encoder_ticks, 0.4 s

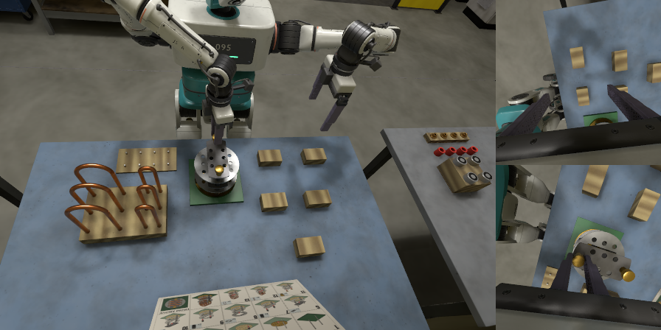R joints 141 8 -126 106 139 -61 145, 368 -23 191, 0 0 -100, 98 22 0, 25. L joints 130 69 -96 119 118 -109 -34, 329 308 281, 0 0 -100, 100 4 0, 128. Torso joints 326. Base. Camera 898 -77 872, -52 18 -84, 11 98 15
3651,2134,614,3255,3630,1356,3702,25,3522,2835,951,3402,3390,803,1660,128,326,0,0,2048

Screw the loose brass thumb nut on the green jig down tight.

3649,2131,611,3256,3628,1361,3705,40,3521,2835,951,3401,3390,803,1660,128,326,0,0,2048
